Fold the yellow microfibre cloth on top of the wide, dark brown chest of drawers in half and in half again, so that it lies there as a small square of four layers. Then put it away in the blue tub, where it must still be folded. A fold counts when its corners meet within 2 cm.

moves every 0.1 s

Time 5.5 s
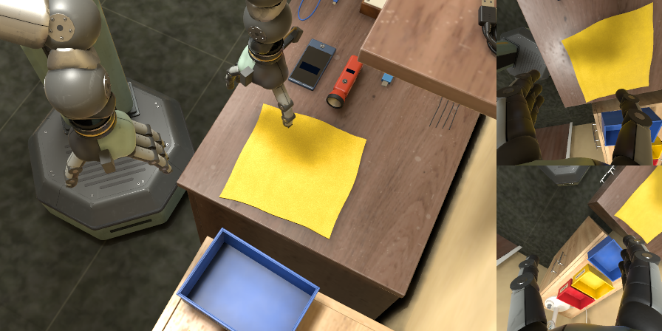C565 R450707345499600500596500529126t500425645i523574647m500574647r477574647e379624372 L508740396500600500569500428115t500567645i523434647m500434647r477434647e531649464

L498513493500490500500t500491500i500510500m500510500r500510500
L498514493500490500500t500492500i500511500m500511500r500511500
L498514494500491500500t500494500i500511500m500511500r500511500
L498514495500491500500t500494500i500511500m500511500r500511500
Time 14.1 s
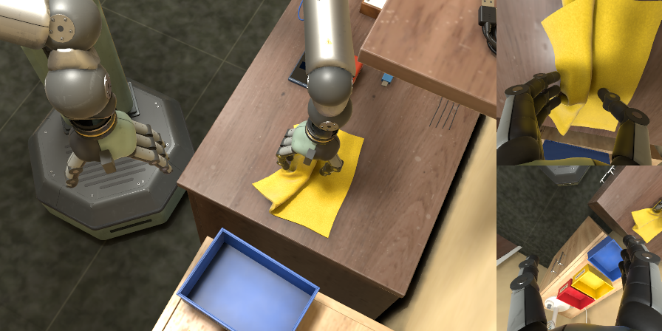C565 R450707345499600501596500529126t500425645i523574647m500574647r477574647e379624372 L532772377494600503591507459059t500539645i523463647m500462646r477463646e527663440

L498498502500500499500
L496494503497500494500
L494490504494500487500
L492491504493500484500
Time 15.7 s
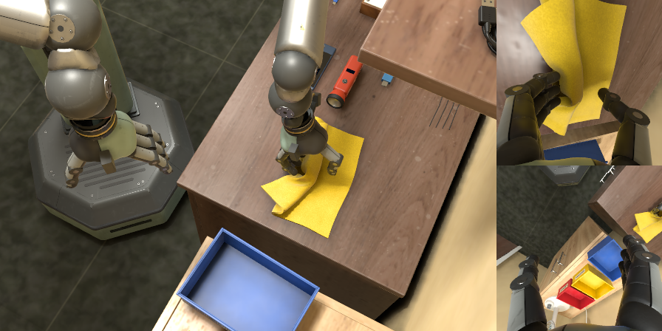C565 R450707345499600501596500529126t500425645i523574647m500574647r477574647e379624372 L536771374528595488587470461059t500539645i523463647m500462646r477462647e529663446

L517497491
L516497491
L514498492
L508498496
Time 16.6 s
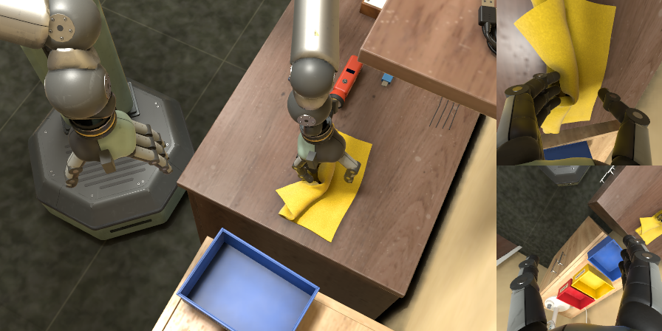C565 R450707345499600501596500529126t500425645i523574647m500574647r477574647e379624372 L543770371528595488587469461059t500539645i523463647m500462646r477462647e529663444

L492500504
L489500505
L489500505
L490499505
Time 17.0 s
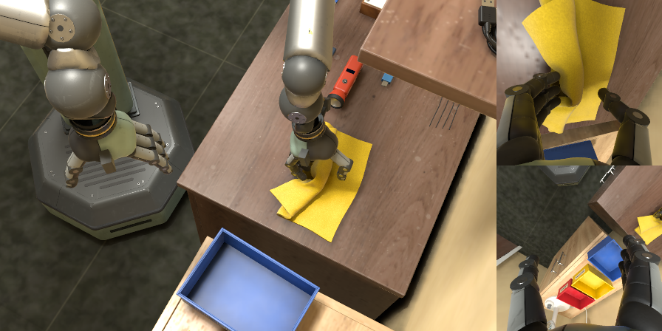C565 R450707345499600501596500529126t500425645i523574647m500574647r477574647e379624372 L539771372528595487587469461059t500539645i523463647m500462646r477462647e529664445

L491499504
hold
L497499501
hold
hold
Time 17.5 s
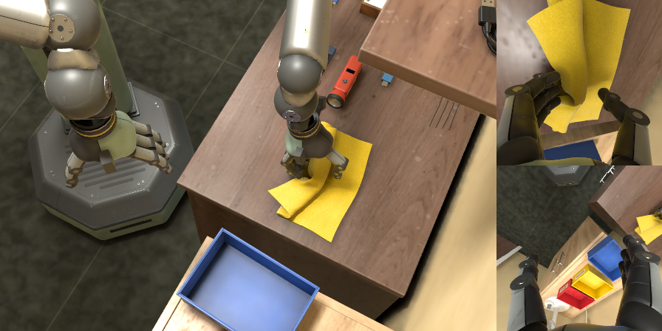C565 R450707345499600501596500529126t500425645i523574647m500574647r477574647e379624372 L537771373528595488587469461059t500539645i523463647m500462646r477462647e529664445

L499495501
L499491501
L503492499
L509496496
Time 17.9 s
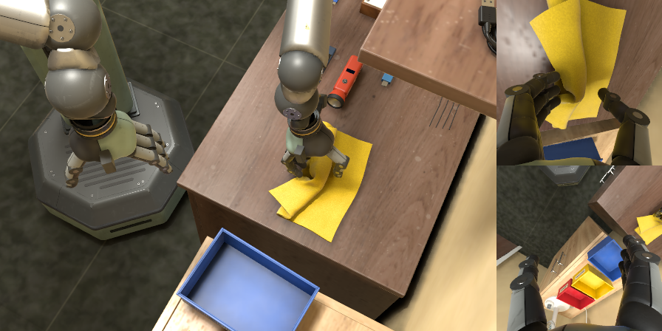C565 R450707345499600501596500529126t500425645i523574647m500574647r477574647e379624372 L538769373528595487587469461059t500539645i523463647m500462646r477462647e529663446

L512501495
L513503494
L513502494
L513501493
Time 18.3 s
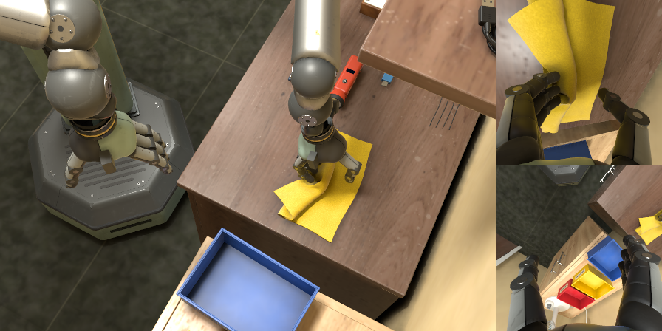C565 R450707345499600501596500529126t500425645i523574647m500574647r477574647e379624372 L544770370528595488587470461059t500539645i523463647m500462646r477462647e529664444

L514500493e497500489
L515500493e497499489
L514499493
L512499495
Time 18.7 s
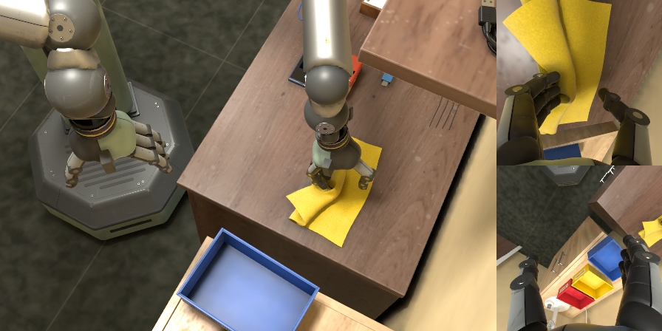C565 R450707345499600500596500529126t500425645i523574647m500574647r477574647e379624372 L550770367528595488587469461059t500539645i523463647m500462646r477462647e528663440

L507498497
hold
hold
hold
L499499501
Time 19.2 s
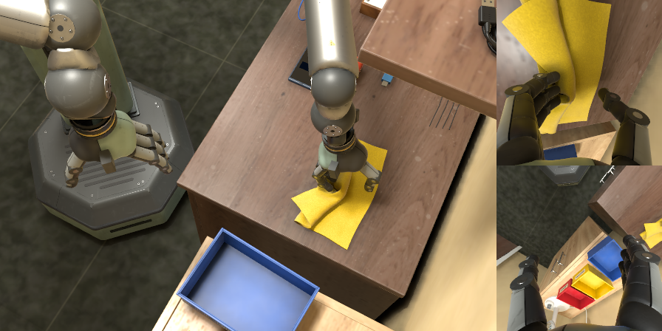C565 R450707345499600501596500529126t500425645i523574647m500574647r477574647e379624372 L553770366528595488587469461059t500539645i523463647m500462646r477462647e527664439

hold
L500497500
L502495499
L504493498
L505494498
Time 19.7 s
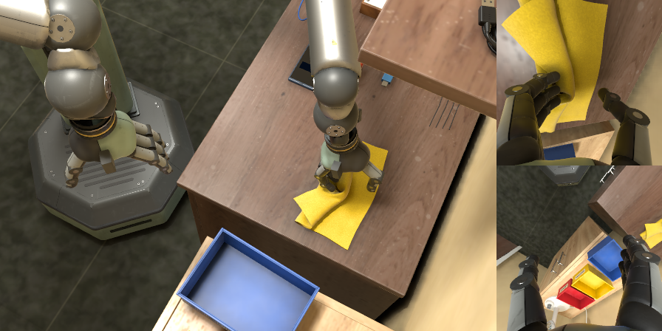C565 R450707345499600501596500529126t500425645i523574647m500574647r477574647e379624372 L554769365528595488587469461059t500539645i523463647m500462646r477462647e527663439

L507495497
L510495496
L512496495
L514498494
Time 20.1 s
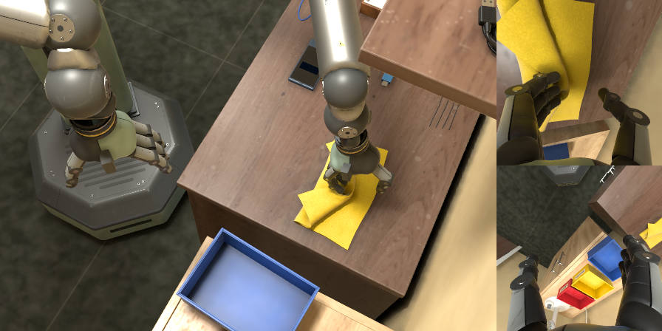C565 R450707345499600501596500529126t500425645i523574647m500574647r477574647e379624372 L559767363528595488587469461059t500539645i523463647m500462646r477462647e526663437

L515499494
L514500494
L508500497
hold
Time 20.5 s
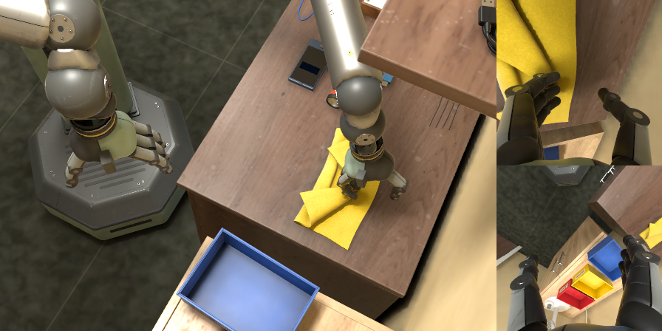C565 R450707345499600501596500529126t500425645i523574647m500574647r477574647e379624372 L565768360528595488587470461059t500539645i523463647m500462646r477462647e525665433

hold
hold
L499498501499500500500
hold
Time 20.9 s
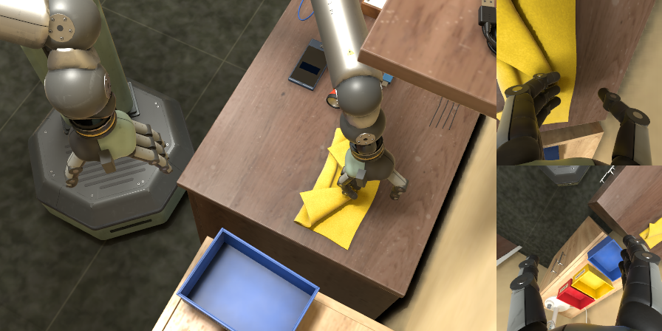C565 R450707345499600501596500529126t500425645i523574647m500574647r477574647e379624372 L565768360528595487587469461059t500539645i523463647m500462646r477462647e525664434

L499494501t500504500i500496500m500497500r500496500
L498487500t500507500i500493500m500493500r500493500
L495485502501491501500t500510500i500490500m500490500r500490500
L489488505502477504500t500511500i500489500m500489500r500489500
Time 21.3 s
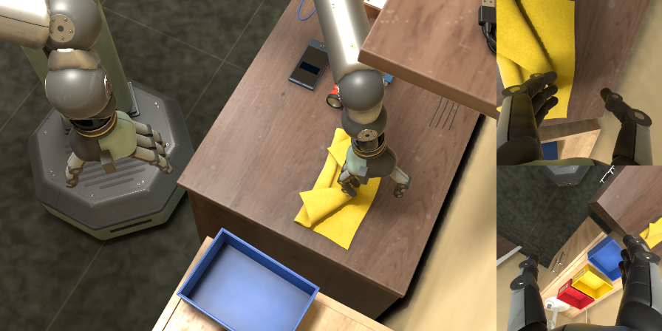C565 R450707345499600500596500529126t500425645i523574647m500574647r477574647e379624372 L564764361528595489589470465070t500545645i523457647m500456646r477456647e525663434

L485492507502467506500t500512500i500488500m500488500r500489500
L484497508501464507500t500513500i500488500m500488500r500488500
L484499509500464508500t500511500i500491500m500491500r500491500
L484499510500465507500t500507500
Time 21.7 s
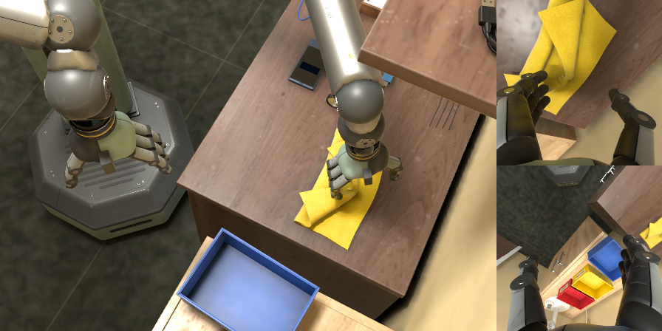C565 R450707345499600501596500529126t500425645i523574647m500574647r477574647e379624372 L558763364520598502597480514098t500558645i523443647m500443647r477443647e522665428

L484498510499464507500e495503492
L483499509498464507500t500501500e497500496
L484499509497464506500e501497502
L483499510496464505500e506497510
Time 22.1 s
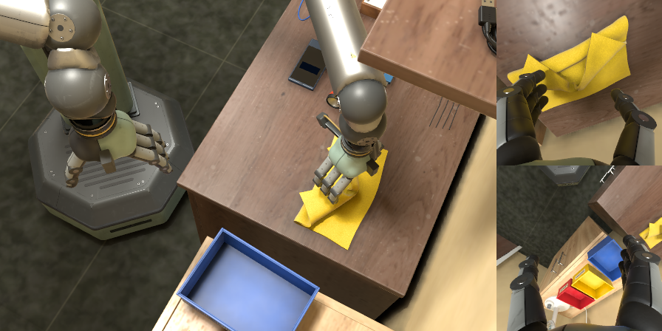C565 R450707345499600501596500529126t500425645i523574647m500574647r477574647e379624372 L551763367508599506576490564102t500561645i523441647m500441647r477441647e523664429

L485499510496465505500e506502515
L488499508495465504500e508507517
L492500506495472503500e507506515
L496499503497486502500
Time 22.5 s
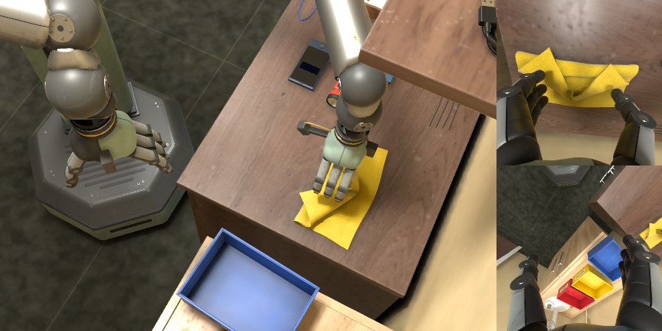C565 R450707345499600501596500529126t500425645i523574647m500574647r477574647e379624371 L546763370501600501537499593102t500561645i523441647m500441647r477441647e526666437

hold
hold
hold
L499498501
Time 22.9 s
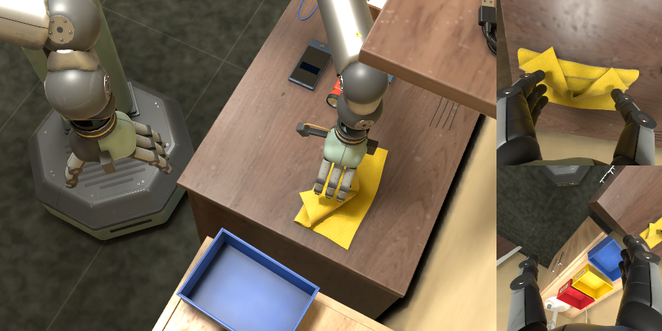C565 R450707345499600501596500529126t500425645i523574647m500574647r477574647e379624371 L546763370500600500534500594102t500561645i523441647m500441647r477441647e527666438

hold
L499498502
hold
hold
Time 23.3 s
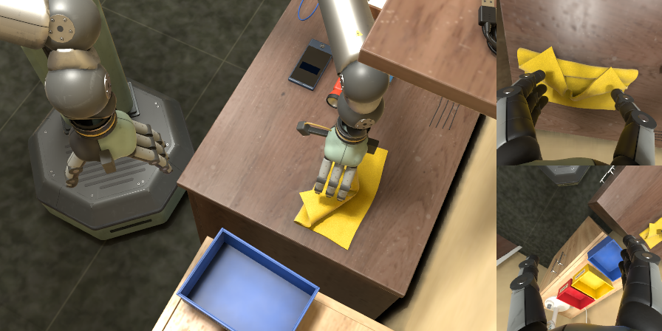C565 R450707345499600501596500529126t500425645i523574647m500574647r477574647e379624371 L546763371500600500535500594102t500561645i523441647m500441647r477441647e527665438

hold
L499509500
L500519500
L502521500
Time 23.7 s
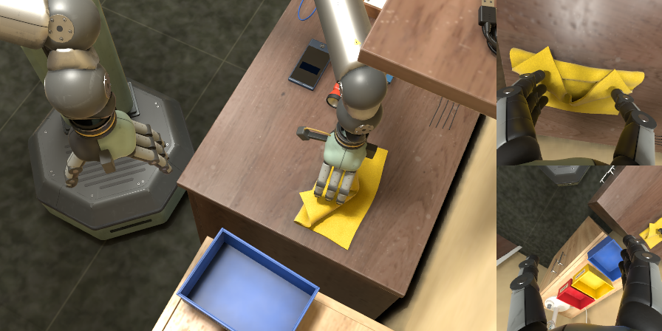C565 R450707345499600500596500529126t500425645i523574647m500574647r477574647e379624371 L546768371500600500535500594102t500561645i523441647m500441647r477441647e526668437

L503516499t500502500i500498500m500498500r500498500
L506511498
L509506497
L510502495500501499500t500504500i500496500m500496500r500496500
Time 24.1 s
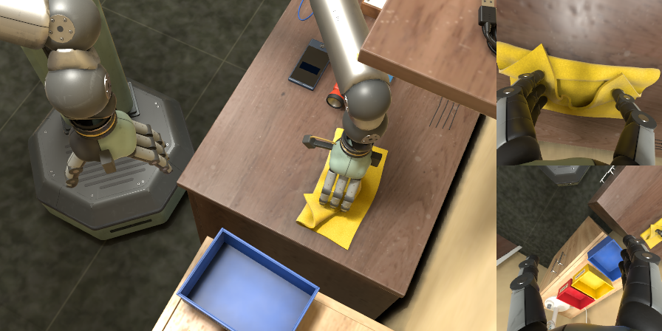C565 R450707345499600500596500529126t500425645i523574647m500574647r477574647e379624371 L550774369500600500535500594106t500563645i523439647m500439647r477439647e524671433

L512500495t500502500i500498500m500498500r500498500
L513499494500502500500t500504500i500496500m500496500r500496500
L514499495500502500500t500501500i500499500m500499500r500499500
L512499495t500504500i500496500m500496500r500496500
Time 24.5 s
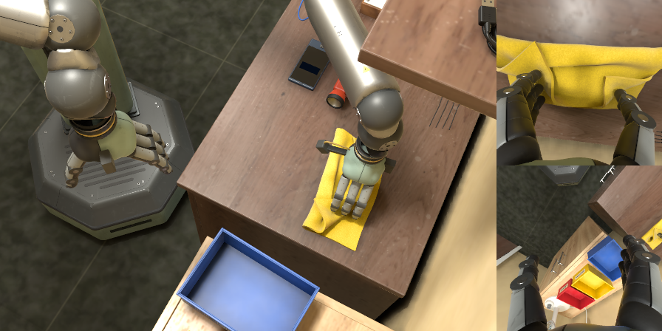C565 R450707345499600501596500529126t500425645i523574647m500574647r477574647e379624371 L557774366500600500537500593113t500566645i523435647m500435647r477435647e520672425

L509498496t500504500i500496500m500496500r500496500
L504498498t500504500
hold
L498498502
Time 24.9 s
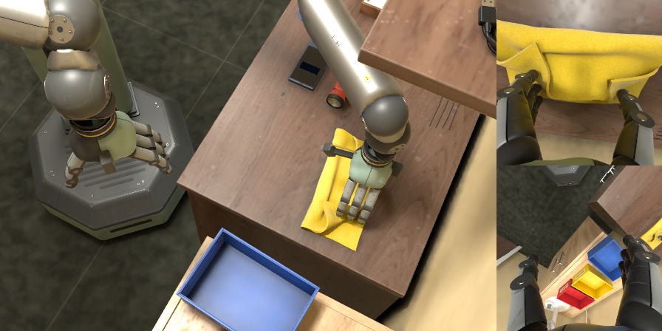C565 R450707345499600501596500529126t500425645i523574647m500574647r477574647e379624371 L559774365500600500537500593121t500570645i523431647m500431647r477431647e517674420

hold
L498498502
hold
hold
L496499502
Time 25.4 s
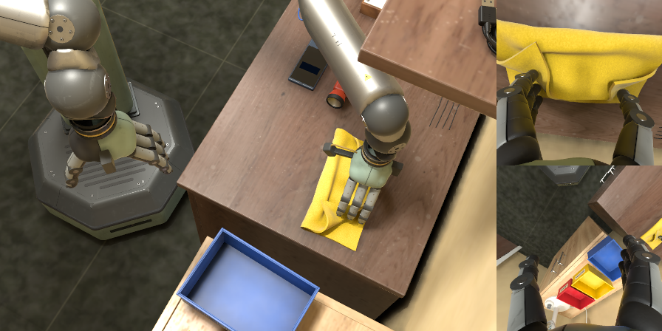C565 R450707345499600501596500529126t500425645i523574647m500574647r477574647e379624371 L559774365500600500537500593122t500571645i523431647m500431647r477431647e517674421

hold
hold
hold
hold
hold
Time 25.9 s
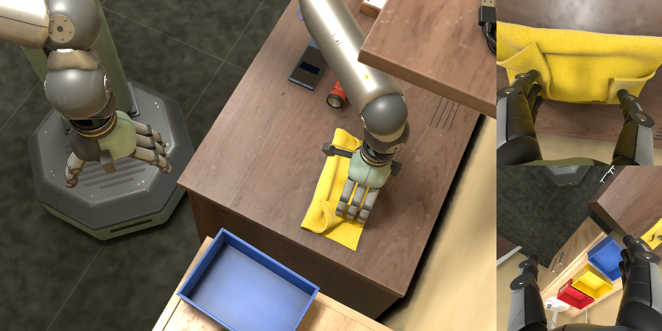C565 R450707345499600501596500529126t500425645i523574647m500574647r477574647e379624371 L559774365500600500537500593122t500571645i523431647m500431647r477431647e517674421

L502497498499501497500t500501500i500498500m500498500r500498500
L505496493497501495500
L507495490497501494500t500505500i500495500m500495500r500495500
L507495489497501493500
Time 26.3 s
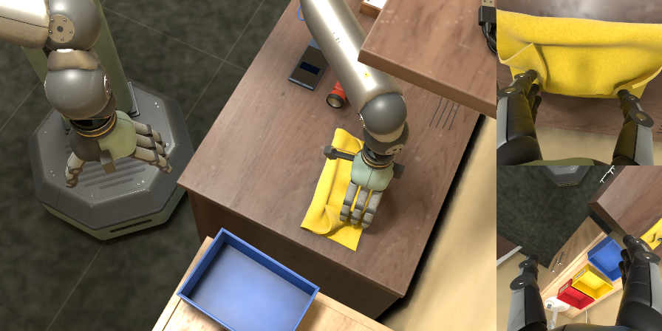C565 R450707345499600501596500529126t500425645i523574647m500574647r477574647e379624371 L561773362506600497538500592126t500573645i523428647m500428647r477428647e518673421

L507495488498502494500
L507496489498502495500
L507495488498501495500
L507494490498501495500
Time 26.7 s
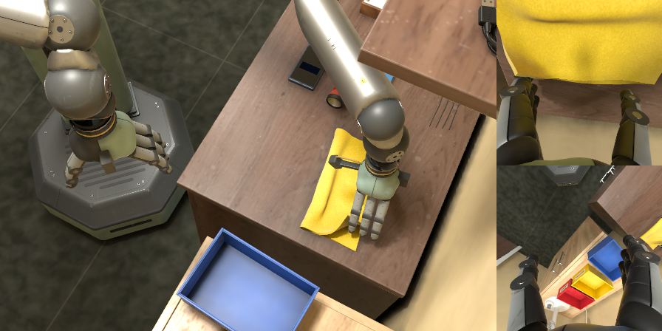C565 R450707345499600501596500529126t500425645i523574647m500574647r477574647e379624371 L565772356513599494541500591126t500576645i523426647m500426647r477426647e515673418

L504489492
L503484497499500498500
L496477503500500500500
L490474510501500503500t500498500i500502500m500502500r500502500
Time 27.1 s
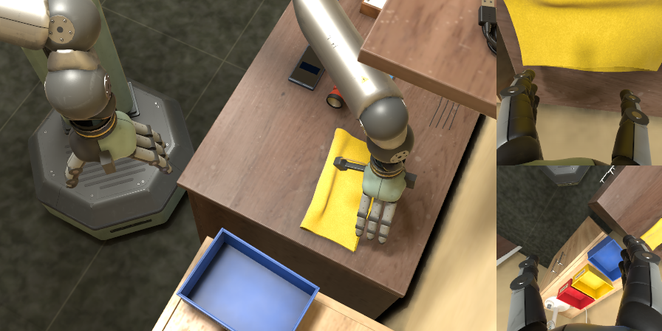C565 R450707345499600501596500529126t500425645i523574647m500574647r477574647e379624371 L568767353516598493541500591126t500576645i523426647m500426647r477426647e515670418

L484478517501500505500t500494500i500506500m500506500r500505500
L479484521502500505500t500491500i500508500m500508500r500508500
L477490524502500505500t500490500i500510500m500510500r500510500e514490525
L476495523502500505500t500490500i500510500m500510500r500510500e512493521
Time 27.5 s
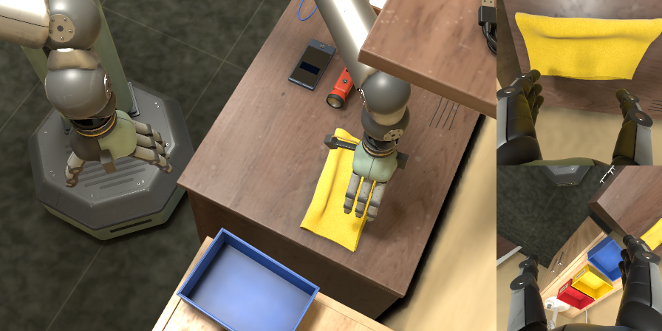C565 R450707345499600501596500529126t500425645i523574647m500574647r477574647e379624371 L560758361509599495541501591115t500567645i523435647m500435647r477435647e523664430

L480498520502500505500t500492499i500510499m500510499r500510499
L485499514502500505500t500493499i500509499m500510499r500510499
L491499508t500494500i500510500m500511500r500510500
Lt500493500i500510500m500511500r500510500
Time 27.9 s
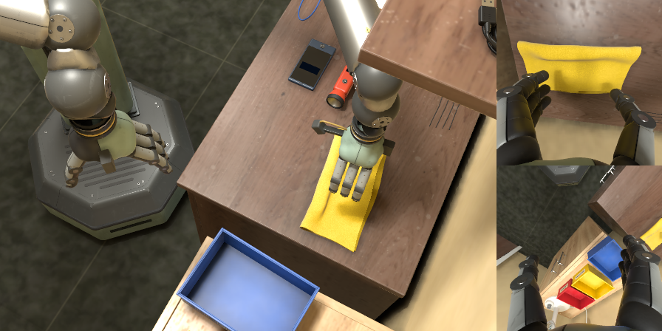C565 R450707345499600501596500529126t500425645i523574647m500574647r477574647e379624371 L553758367503600498541501591093t500558645i523447647m500448646r477447646e526663435

Lt500492500i500511500m500511500r500511500
Lt500491500i500511500m500505500r500511500
Lt500491500i500504500m500505500r500505500
Lt500491500i500504500m500504500r500504500
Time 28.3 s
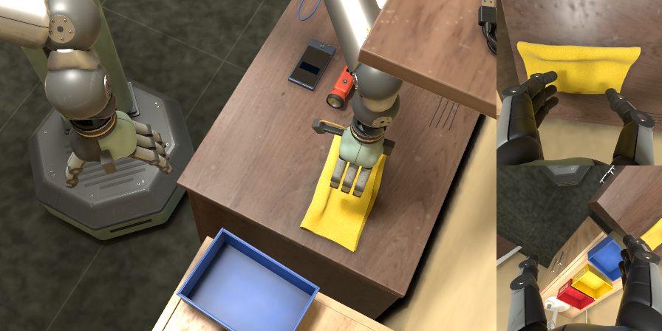C565 R450707345499600501596500529126t500425645i523574647m500574647r477574647e379624371 L553758368503600498541501591075t500550645i523459647m500457646r477459647e526663435

L499499500t500491500m500504500
Lt500499500i500503500m500502500r500503500
L499499501i500501500r500501500
Lt500499500m500501500
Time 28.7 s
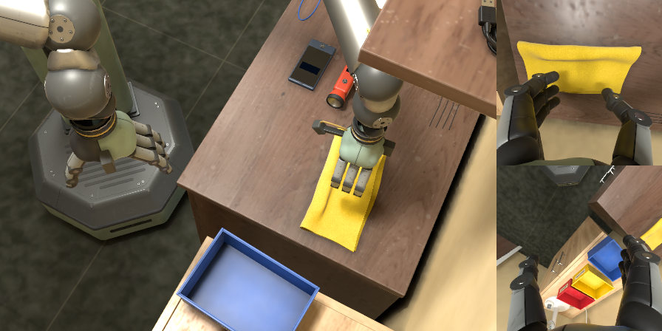C565 R450707345499600501596500529126t500425645i523574647m500574647r477574647e379624371 L554759367503600498541501591067t500545645i523461647m500460646r477461647e526663435

Lt500499500m500500501
Lt500495500i500502500m500502500r500502500
L498507500500499501500t500498500i500500499m500501500r500499500
L497521499501498502500t500498500i500501500r500501500
L497532499t500498500i500499500r500499500
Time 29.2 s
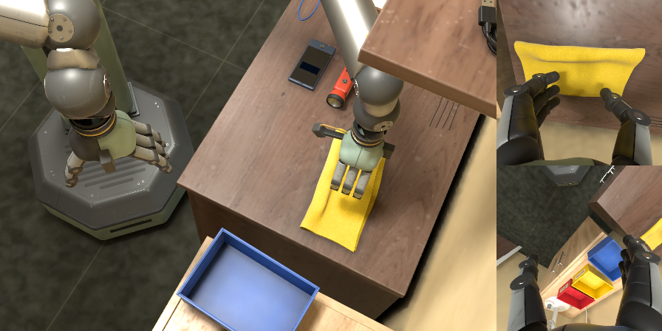C565 R450707345499600500596500529126t500425645i523574647m500574647r477574647e379624371 L553763367501600498540501592064t500543645i523462646m500461647r477462647e525666433

L497534499501499501500
L497528500501498501500
L498518501
L498509501
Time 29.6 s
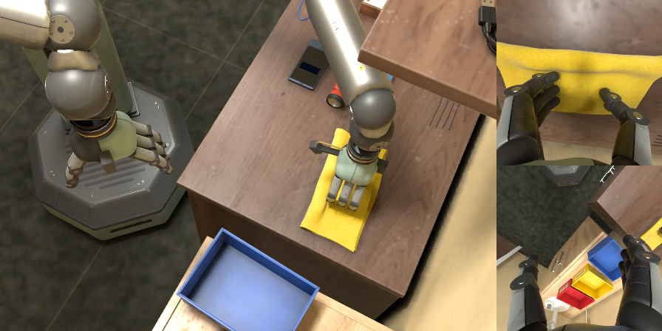C565 R450707345499600501596500529126t500425645i523574647m500574647r477574647e379624371 L553776367500600500538500593062t500541645i523461647m500461647r477461647e521673428

L498504501
hold
Lm500499500
hold
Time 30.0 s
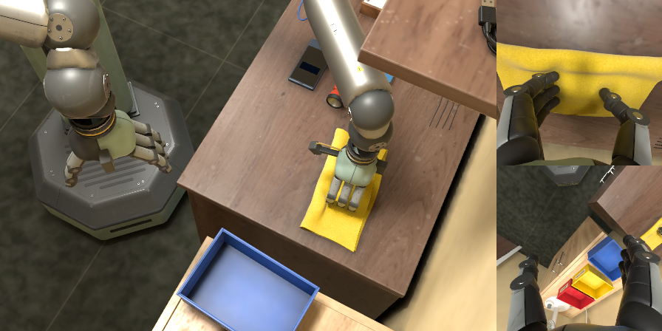C565 R449707345499600500596500529126t500425645i523574647m500574647r477574647e379624371 L553776367500600500538500593062t500541645i523461647m500461647r477461647e521673427

L498502501
Lt500496500i500503500m500503500r500503500
Lt500497500i500502500m500501500r500502500
L498501502t500492499i500504500m500504500r500504500
L499501502t500487498i500506499m500506499r500506499
Lt500487498i500507499m500507499r500507499
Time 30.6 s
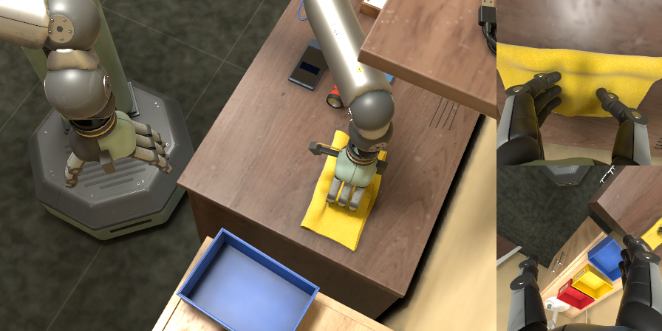C565 R450707345499600501596500529126t500425645i523574647m500574647r477574647e379624371 L553777366500600499538500593051t500534644i523465646m500465646r477465646e521673427

Lt500488498i500507499m500508499r500508499
L498501502t500491499i500507500m500507500r500508500
Lt500492499i500507500m500507500r500507500
L498501502t500493499i500507500m500507500r500507500
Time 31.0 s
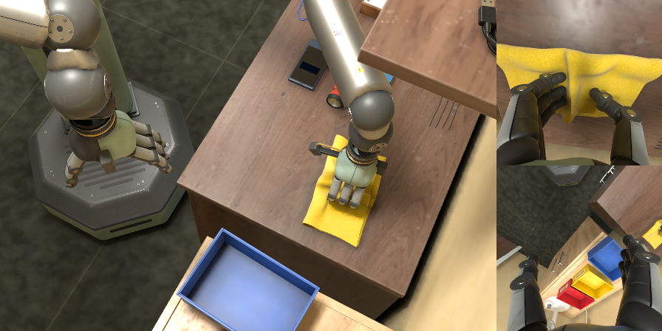C565 R450707345499600501596500529126t500425645i523574647m500574647r477574647e379624371 L553777366500600499538501593035t500525643i523472646m500472646r477472646e521673427

Lt500493499i500507500m500506500r500506500
Lt500494499i500506500m500506500r500506500
L498502503t500494499i500506499m500506499r500505499
Lt500495499i500505499r500505499
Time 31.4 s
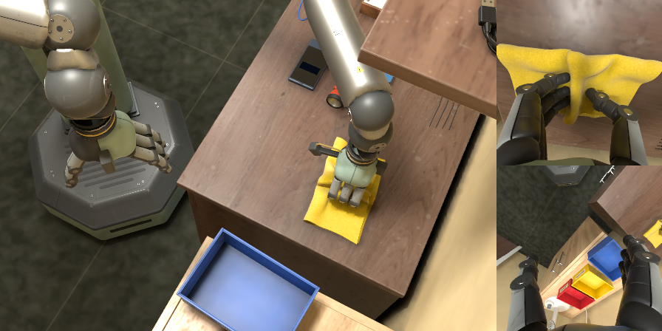C565 R450707345499600501596500529126t500425645i523574647m500574647r477574647e379624371 L553777366500600499538501593021t500518642i523479645m500479645r477479645e521673428

Lt500495500i500505500m500505500r500505500
Lt500496499i500504500r500504500
Lt500496499i500504500m500504500r500504500
Lt500496500i500504500m500504500r500504500
Lt500496500
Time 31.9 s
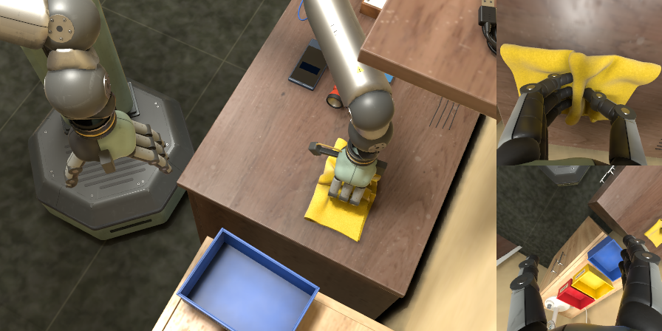C565 R450707345499600501596500529126t500425645i523574647m500574647r477574647e379624371 L553777366500600499538501593012t500514642i523484645m500484645r477484645e521673428

Lt500496500i500503500m500504500r500503500
Lt500495499i500504500r500504500
Lm500505500
Lt500495498i500504499m500505499r500504499
Lm500505499
Lt500495498i500503499r500504499
Lm500505499r500503500
L499500502501500500500
L499498502502500500500
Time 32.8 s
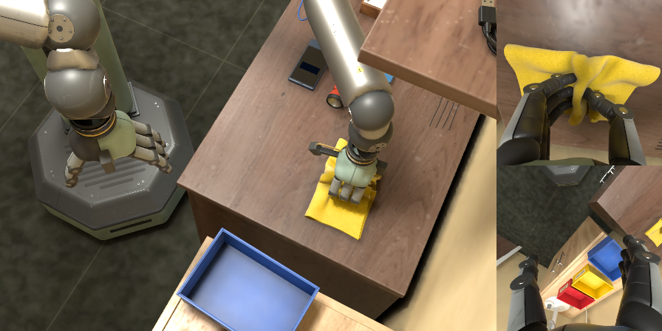C565 R450707345499600501596500529126t500425645i523574647m500574647r477574647e379624371 L553777366500600499538501593009t500512642i523487645m500485646r477488645e521673427

L498495502t500494499i500503500
L498490503
L499482505t500494498m500506498r500503499
L500474507i500503499m500507498
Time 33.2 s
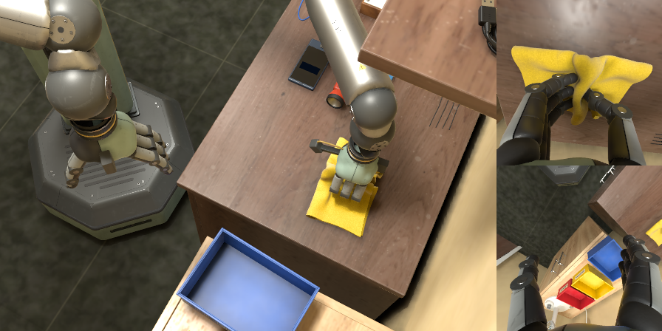C565 R450707345499600501596500529126t500425645i523574647m500574647r477574647e379624371 L553774367500600501538499593009t500512643i523488645m500485646r477488645e522671428

L502468510t500493497i500503499r500503499
L503465513
L505464517i500503499e507478516
L506467521e508478518
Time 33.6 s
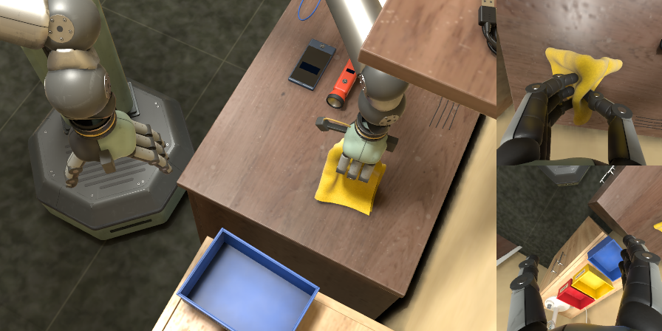C565 R450707345499600501596500529126t500425645i523574647m500574647r477574647e379623371 L555759372500600501538499593008t500511643i523489645m500485646r477489645e526663436

L507474522e505483516
L506484521e505489515
L503492513e501494505
hold
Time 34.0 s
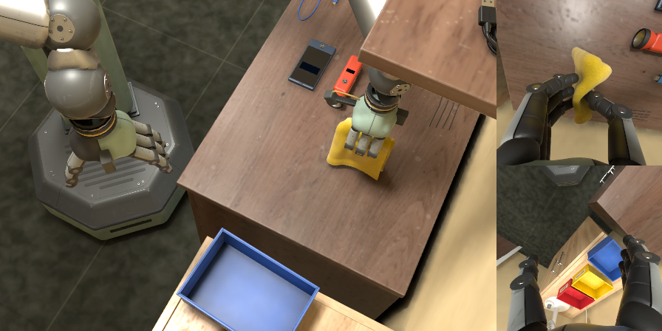C565 R450707345499600501596500529126t500425645i523574647m500574647r477574647e379624371 L558751380500600501538499593008t500511643i523490645m500485646r477490645e529657444

hold
hold
hold
hold
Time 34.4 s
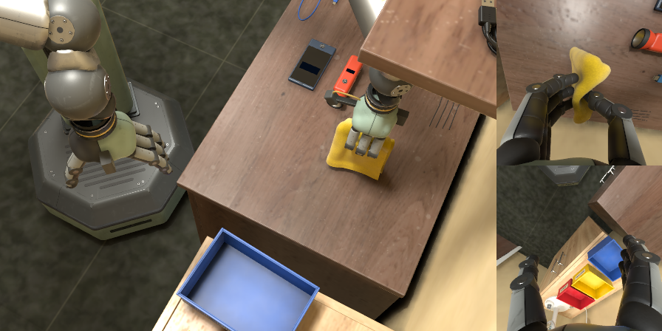C565 R450707345499600501596500529126t500425645i523574647m500574647r477574647e379623371 L558751380500600501538499593008t500511643i523490645m500485646r477490645e529657444

hold
hold
hold
hold
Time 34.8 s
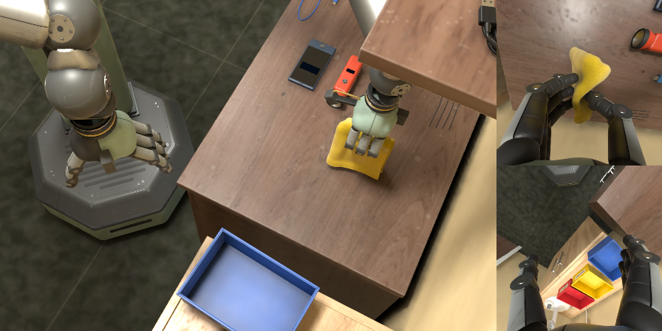C565 R450707345499600501596500529126t500425645i523574647m500574647r477574647e379623371 L558751380500600501538499593008t500511643i523490645m500485646r477490645e529657444

hold
hold
hold
hold
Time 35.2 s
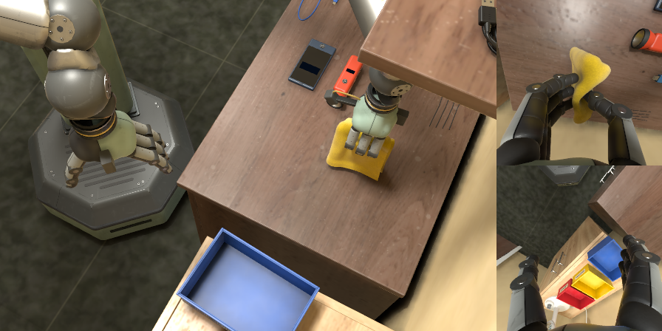C565 R450707345499600501596500529126t500425645i523574647m500574647r477574647e379623371 L558751380500600501538499593008t500511643i523490645m500485646r477490645e529657444

hold
hold
L498504499
L496509496
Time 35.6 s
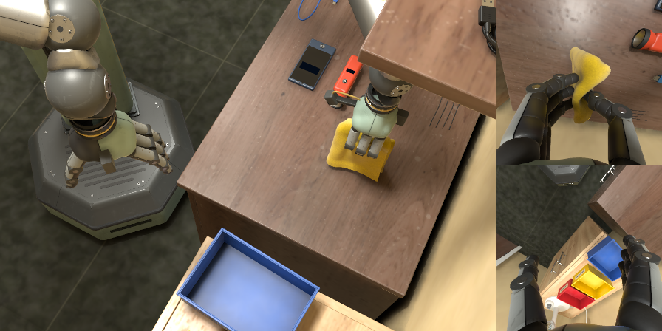C565 R450707345499600501596500529126t500425645i523574647m500574647r477574647e379623371 L558752380500600501538499593008t500511643i523490645m500485646r477490645e529658444

L493511489501501499500
L491511482502500499500
L489513476502500499500
L487515472502500499500
